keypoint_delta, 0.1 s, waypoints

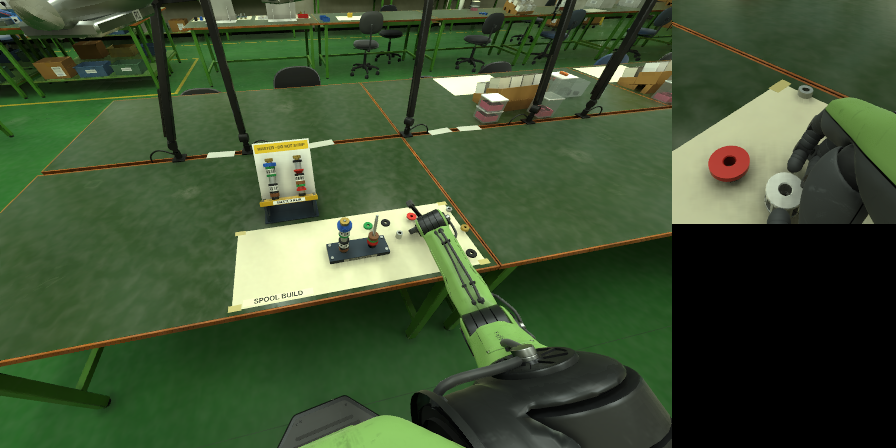R 296 653 573, -22 90 38, 86 0 50, 22, tips 16 21 107, 17 71 108, 6 43 74, -10 40 66. Base. Head -18 48. Camera 663, 0 74 67, 100 0 0

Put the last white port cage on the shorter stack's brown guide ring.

R500503501506500503493500496t501504500i501492500m500500500r500500499 B500500500 E501499
